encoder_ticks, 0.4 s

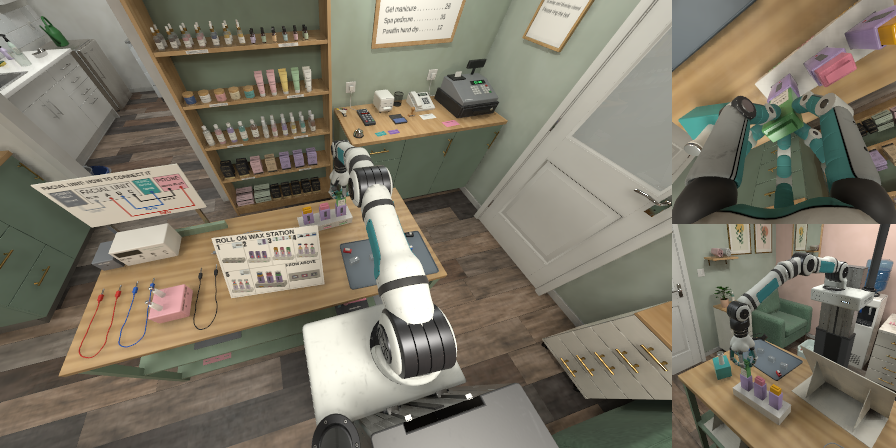R joints 4 73 43 0 66 -8, 782 -51 202, -3 0 -100, 100 6 -3, 22, tips 0 -20 145, 27 -9 147, 11 15 146, -11 16 145, -28 -9 148. Torso joints 925. Base. Head -14 53. Camera 17 168 1003, 58 -15 -80, -25 -97 0
2094,2877,2541,2044,2794,1962,22,0,-20,145,27,-9,147,11,15,146,-11,16,145,-28,-9,148,925,0,0,2048,1886,2648

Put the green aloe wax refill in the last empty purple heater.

2094,2892,2531,2044,2788,1962,8,0,-13,142,4,-3,135,9,3,141,-10,9,142,-3,-3,136,925,0,0,2048,1885,2648
